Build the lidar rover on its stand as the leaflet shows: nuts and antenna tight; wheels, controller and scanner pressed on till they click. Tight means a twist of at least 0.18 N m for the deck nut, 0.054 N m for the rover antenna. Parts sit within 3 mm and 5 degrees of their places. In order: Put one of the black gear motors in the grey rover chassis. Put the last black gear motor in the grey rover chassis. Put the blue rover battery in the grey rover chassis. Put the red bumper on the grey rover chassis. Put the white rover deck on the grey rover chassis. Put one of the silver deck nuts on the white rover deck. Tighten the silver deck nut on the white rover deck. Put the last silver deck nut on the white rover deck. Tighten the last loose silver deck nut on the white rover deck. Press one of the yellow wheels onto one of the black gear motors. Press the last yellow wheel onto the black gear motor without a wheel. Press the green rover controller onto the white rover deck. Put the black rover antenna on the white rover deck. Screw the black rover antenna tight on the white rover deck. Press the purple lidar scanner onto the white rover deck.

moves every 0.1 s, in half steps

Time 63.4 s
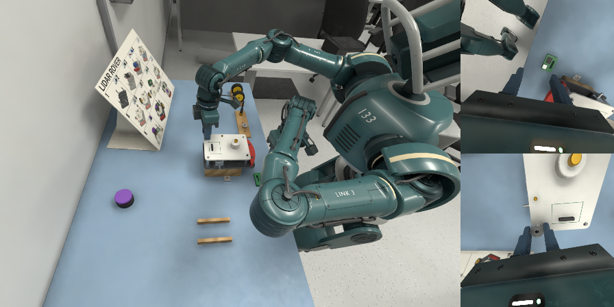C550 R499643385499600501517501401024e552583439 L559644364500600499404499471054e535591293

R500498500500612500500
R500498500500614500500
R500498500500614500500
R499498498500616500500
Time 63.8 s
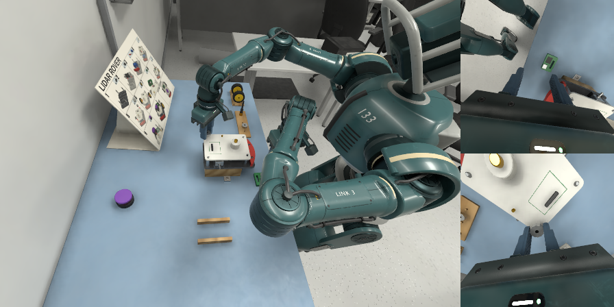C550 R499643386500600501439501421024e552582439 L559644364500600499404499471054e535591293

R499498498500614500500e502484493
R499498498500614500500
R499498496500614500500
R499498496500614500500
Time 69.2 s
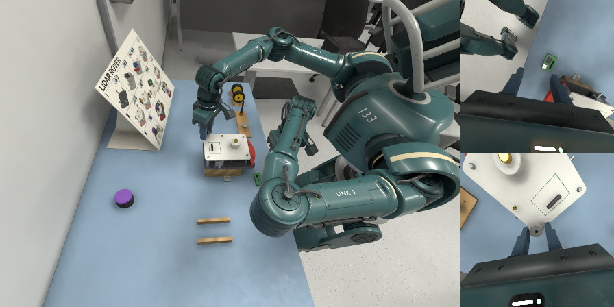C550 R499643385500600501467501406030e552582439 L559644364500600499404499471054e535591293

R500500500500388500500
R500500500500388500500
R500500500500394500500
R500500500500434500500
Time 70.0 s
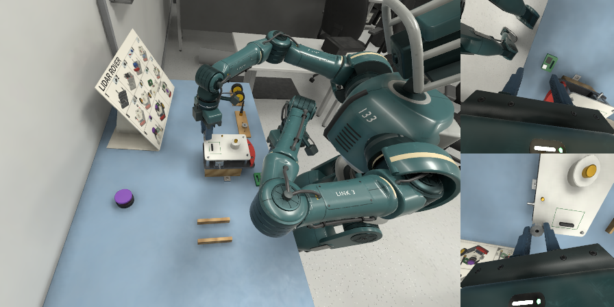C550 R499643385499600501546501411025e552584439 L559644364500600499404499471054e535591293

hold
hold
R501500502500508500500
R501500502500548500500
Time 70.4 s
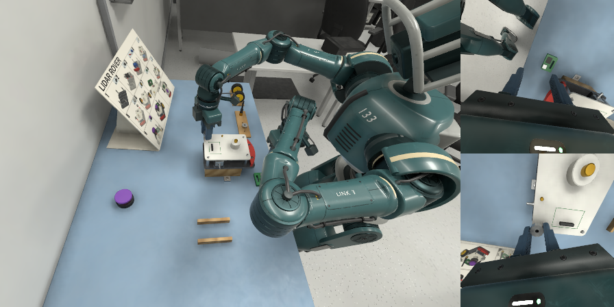C550 R499643385499600501541501409024e552584439 L559644363500600499404499471054e535591293

R500500500502588499500
R500500500502610499500e502486495
R500500500500612500500
R500500500500614500500
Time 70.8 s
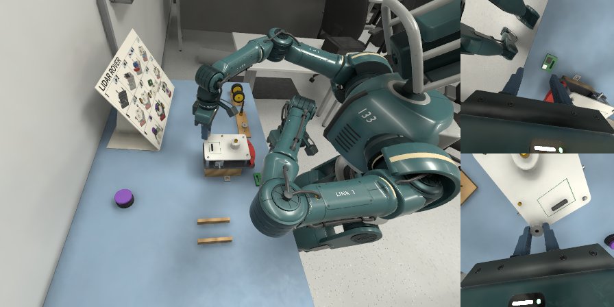C550 R499643385500600501465502406024e552582439 L559644364500600499404499471054e535591293

R500500500500614500500
R499500498500616500500
R499500496500614500500
R499500496500614500500
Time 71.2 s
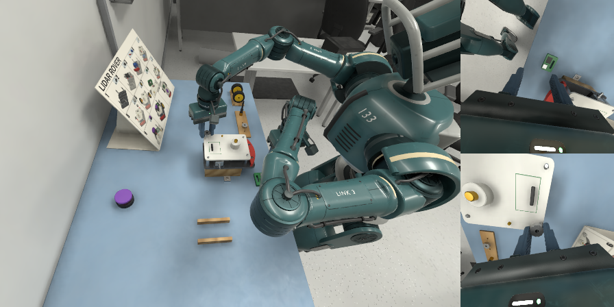C550 R499643386501600501407502463024e552581439 L559644364500600499404499471054e535591293

R499500496500614500500e502484493
R498500494500614500500
R498500494500614500500
R496500495500614500500
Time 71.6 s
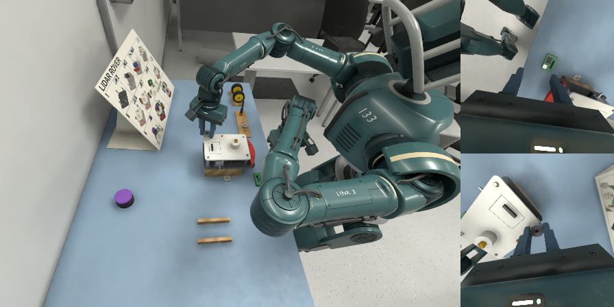C550 R500643386502600500411502545024e552578438 L559644364499600499404499471054e535591293

R494500496501616502500
R494500496499614503500
R492500497499614503500
R493500498499614503500e503482490
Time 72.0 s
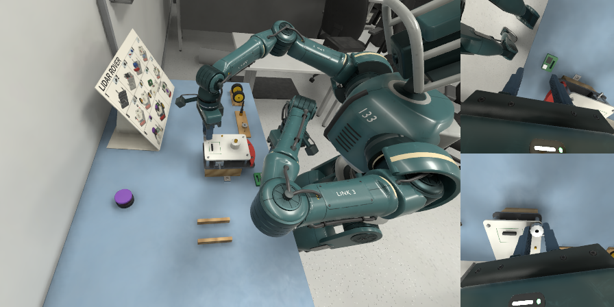C550 R500643386502600499473502596024e553576437 L559644364500600499404499471054e535591293

R493498498501614502500
R493498498501614502500
R493498498501616502500
R492498501501614504500
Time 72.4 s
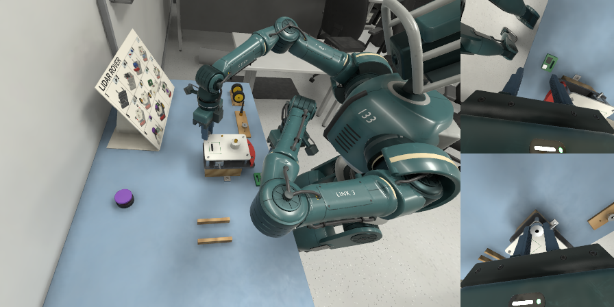C550 R500643385501600498553502585024e553573435 L559644364500600499404499471054e535591293

R492498501503616501500
R494498502503616501500
R494498502503616501500
R495498504503614501500
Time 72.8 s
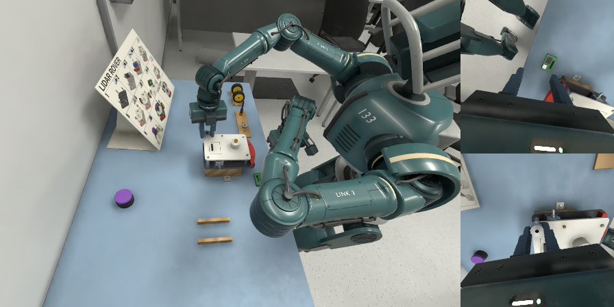C550 R500643385499600499598501517024e554570433 L559644363500600499404499471054e535591293

R497498503501614502500e507478484
R497498503501616502500e506476483
R497498503502606499515e505480485
R499498503502566499506
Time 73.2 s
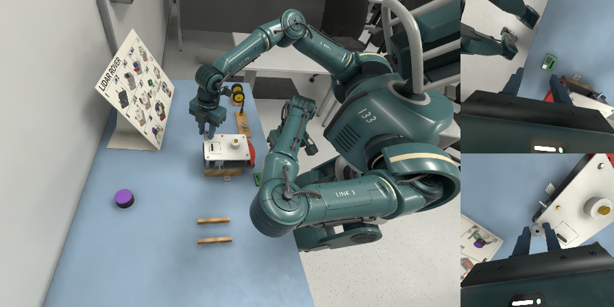C550 R499643385499600501582501443032e555566430 L559644364500600499404499471054e535591293

R501500502500526500500
hold
hold
hold
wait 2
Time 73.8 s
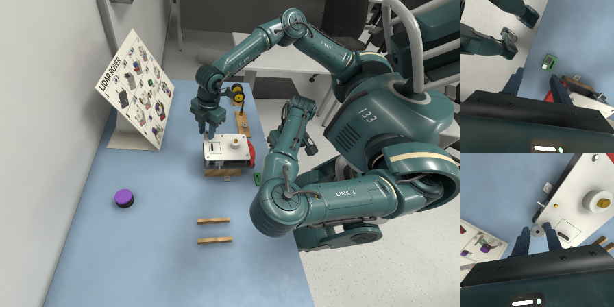C550 R499643385499600500579501439030e555565430 L559644364500600499404499471054e535591293

R499500498500454500500
R499500498500406500500
R500500500500386500500
R500500500500386500500
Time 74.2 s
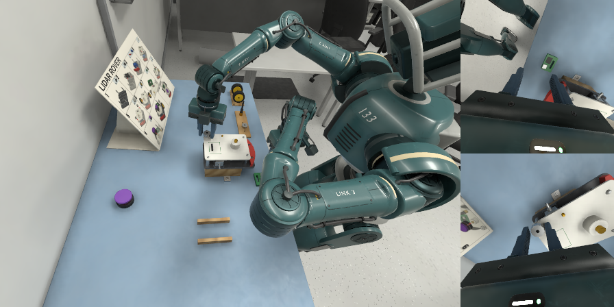C550 R499643385499600500599501488030e555568432 L559644364500600499404499471054e535591293

R498500501501386502500
R498500501501386502500
R500500500500386500500
R502500499500384500500
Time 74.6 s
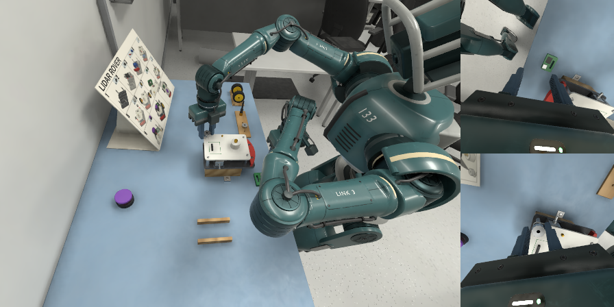C550 R499643385499600499575501566030e554571434 L559644364500600499404499471054e535591293

R500500500500386500500
R500500500500386500500
R500502500500386500500
R500502500500388500500e499508503
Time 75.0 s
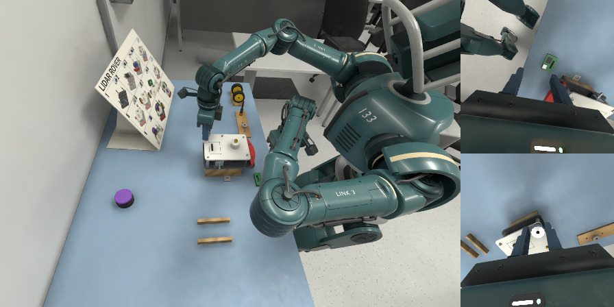C550 R499643385500600498501502600030e553575436 L559644364500600499404499471054e535591293

R500500500500388500500
R500498500500386500500
R500500500500386500500
R498502501500386500500
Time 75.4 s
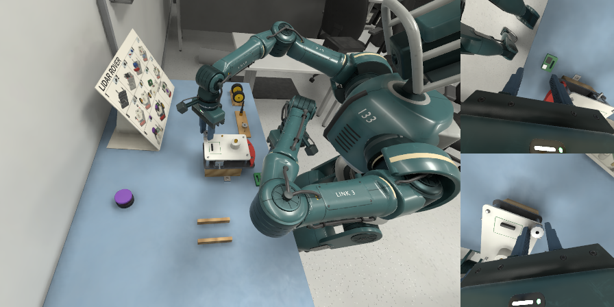C550 R499643385501600499427501568030e553577437 L559644364500600499404499471054e535591293

R500500500500386500500
R500500500500386500500
R500500500500386500500
R500500500500386500500
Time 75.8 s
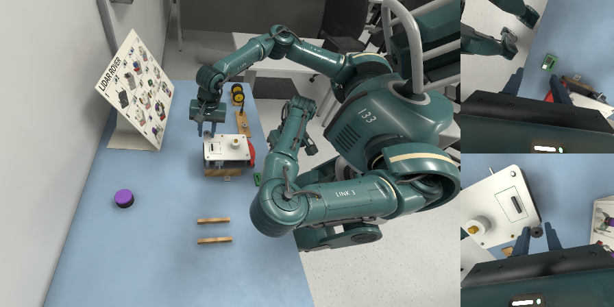C550 R499643385501600500400501491030e552580438 L559644364500600499404499471054e535591293

R500500500500386500500e499504503
R500500500500386500500
R500500500500386500500
R500500500500386500500
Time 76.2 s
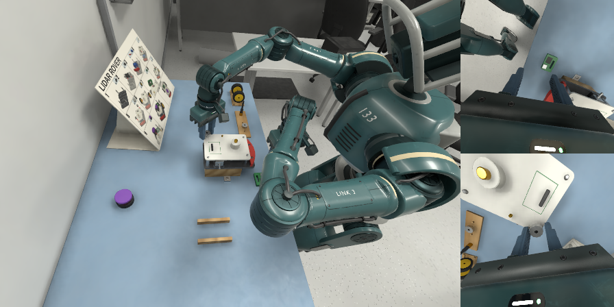C550 R499643385501600501440501420030e552582439 L559644364500600499404499471054e535591293

R500500500500386500500
R500500500500386500500
R500500500500386500500
R498500501500394500500
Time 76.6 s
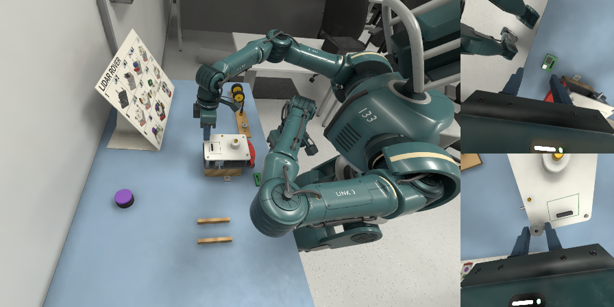C550 R499643385499600501509501400030e552584439 L559644364500600499404499471054e535591293

R500500500502432499500
R500500500
R500500500500496500500
R500500500500500500469
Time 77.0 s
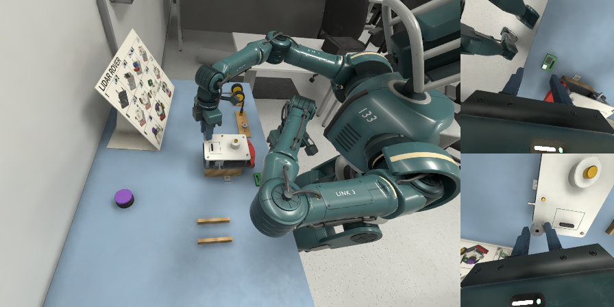C550 R499643385499600501547502412030e552584439 L559644364500600499404499471054e535591293

R500500500
hold
hold
R498500501500508500500
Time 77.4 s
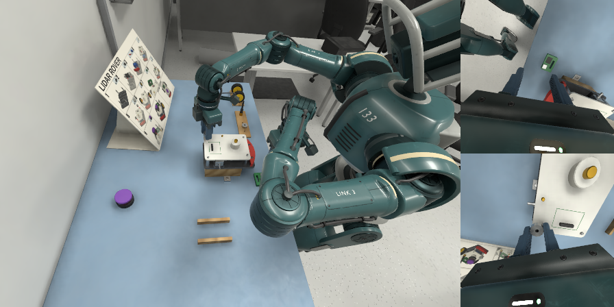C550 R499643385499600501547502412024e551584439 L559644364500600499404499471054e535591293

R500500500500546500500
R500500500500588500500e502488499
R500500500500610500500
R500500500500614500500
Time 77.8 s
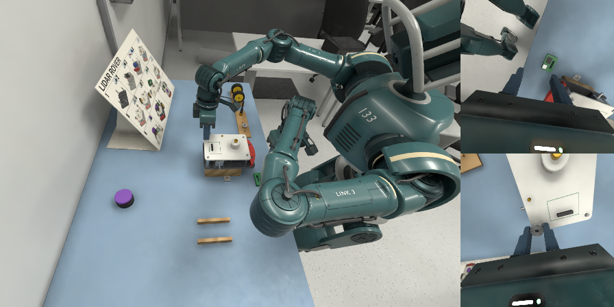C550 R499643385500600502496502400024e552583439 L559644364500600499404499471054e535591293

R500500500500614500500
R499500498500614500500
R499500498500614500500
R499500498500616500500
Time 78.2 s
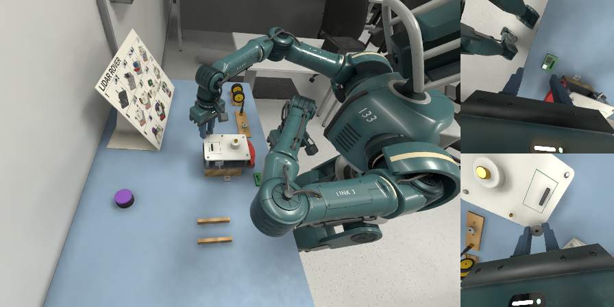C550 R499643386501600501424502436024e552582439 L559644364500600499404499471054e535591293

R499500496501616502500e502484495
R499500496500614500500e503482492
R498500494500612500500
R496500495500614500500
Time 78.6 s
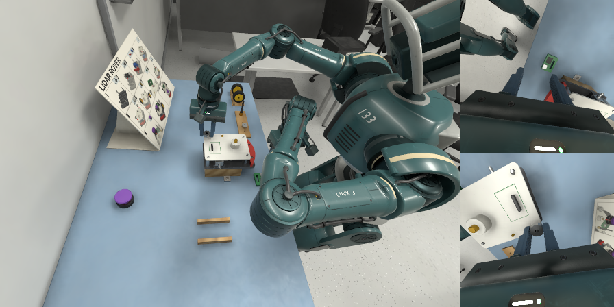C550 R500643386502600500401502513024e552579438 L559644364500600499404499471054e535591293

R497500497501614502500
R497500497501616502500
R495500498499614503500
R495500498499614503500
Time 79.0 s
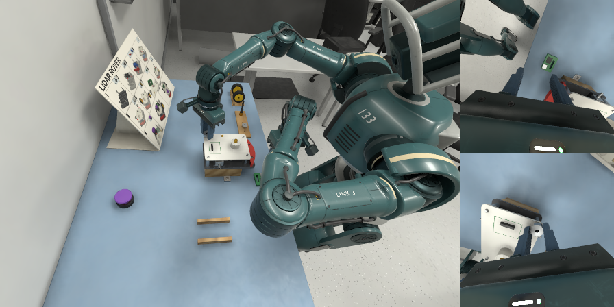C550 R500643386502600499436502577024e553577437 L559644364500600499404499471054e535591293

R495500498501614502500
R493500498501614502500
R494500500501614502500e503480490
R494500500501614502500
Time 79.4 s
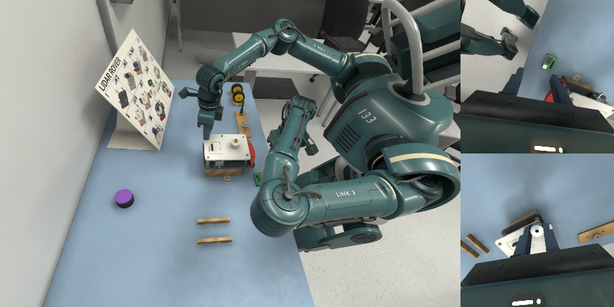C550 R500643385501600498523502597024e553574436 L559644364500600499404499471054e535591293

R494500500501614502500
R494500502501614502500
R494500502501616502500
R494498502503614501500
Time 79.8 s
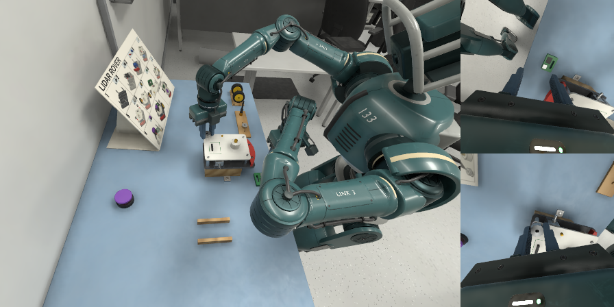C550 R500643385499600498588502548024e554571434 L559644363500600499404499471054e535591293

R497498503502612499500
R497498503500612500500e507478484
R497498503502614499500e506476483
R499498503502608499514e505482485
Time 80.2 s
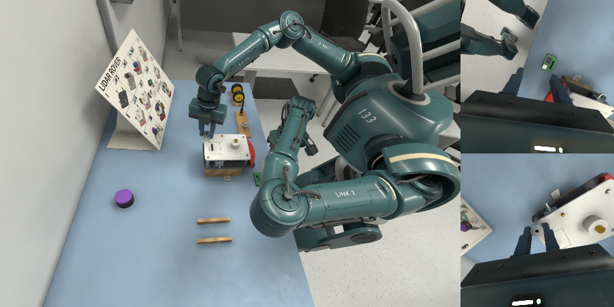C550 R500643385499600500595501468024e555567431 L559644363500600499404499471054e535591293

R499498503500568500507
R499498503500526500500
hold
hold
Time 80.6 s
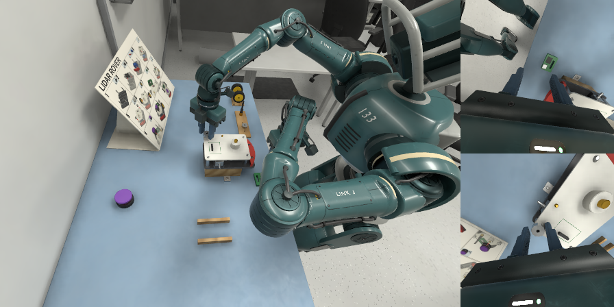C550 R499643385499600500580501440031e555565430 L559644364500600499404499471054e535591293

hold
hold
R500500500500454500500
R500500500500408500500
R500500500500388500500
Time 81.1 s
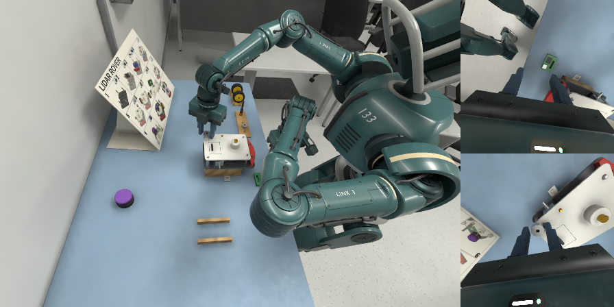C550 R499643385499600500595501470031e555567432 L559644364500600499404499471054e535591293

R500500500500388500500
R500500500500386500500
R500502500500386500500
R500502500500386500500
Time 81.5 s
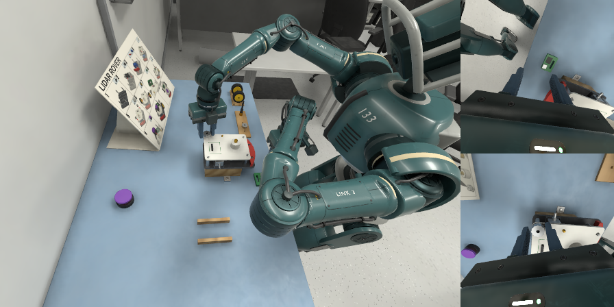C550 R499643385499600499587501550031e554571434 L559644364500600499404499471054e535591293

R500500500500386500500
R500500500500384500500
R500502500500386500500
R498500501500386500500e500508504
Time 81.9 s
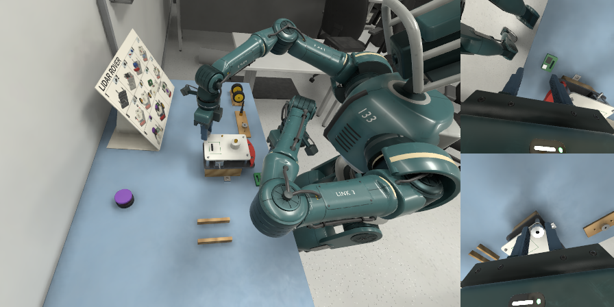C550 R499643385500600499521501598031e553575436 L559644364500600499404499471054e535591293

R500500500500386500500
R500500500500388500500
R500500500500386500500
R499500498498386501500
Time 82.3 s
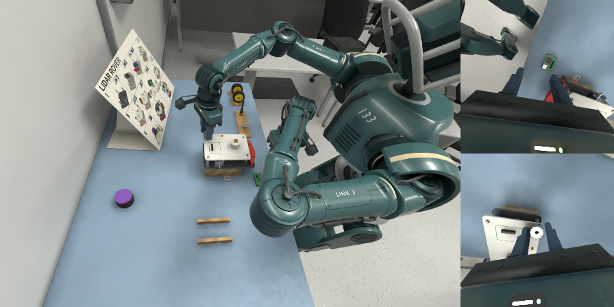C550 R499643386501600499442501582031e553577437 L559644364500600499404499471054e535591293

R499500498500384500500
R500500500500386500500
R500500500500386500500
R500502500500386500500
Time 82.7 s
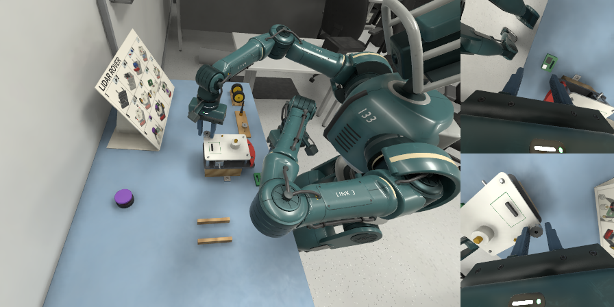C550 R499643385501600500401501512031e552580438 L559644364500600499404499471054e535591293

R500500500500386500500e501504502
R500500500500388500500
R500500500500392500500
R501500502500432500500
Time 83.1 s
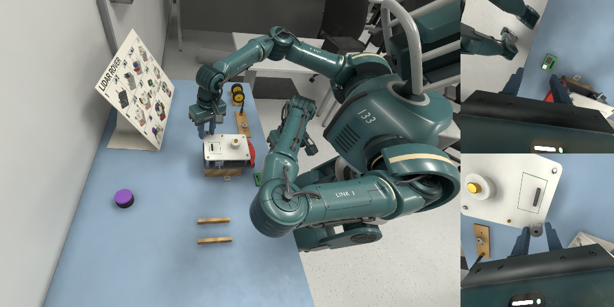C550 R499643385501600501424501435031e552581439 L559644364500600499404499471054e535591293

R501500502
hold
R500500500500500500493
R500500500
hold
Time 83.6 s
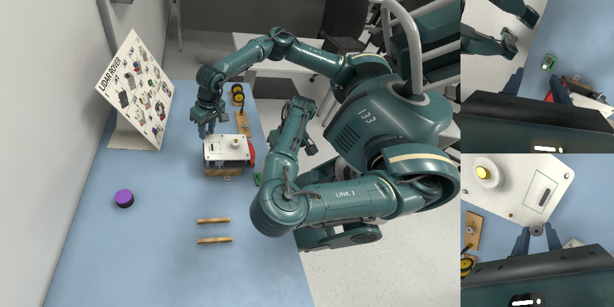C550 R499643385500600501431501427031e552582439 L559644364500600499404499471054e535591293

R500500500500500500504
hold
R500500500500500500504
R499500498500500500504
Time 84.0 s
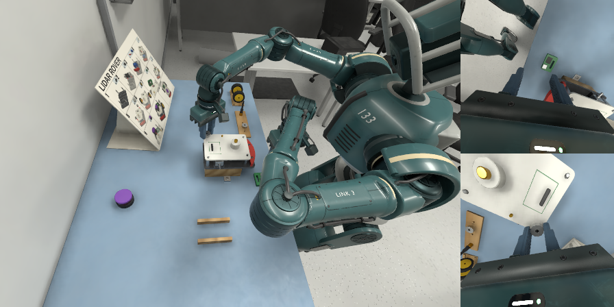C550 R499643385501600501432501427025e552582439 L559644364500600499404499471054e535591293

hold
R499500498500508500500
R499500498500542500504
R499500498500580500500
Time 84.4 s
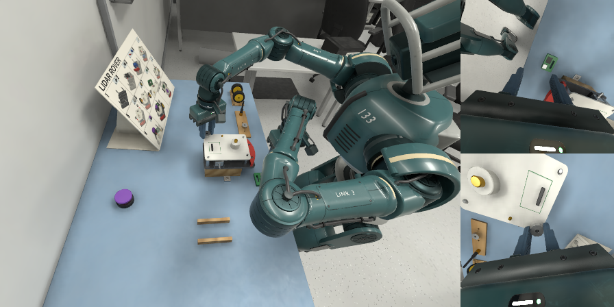C550 R499643386501600501423501436025e552581439 L559644364500600499404499471054e535591293

R499500498500600500500
R499500498500606500500
R499500496500608500500
R497500497500606500500e502486493
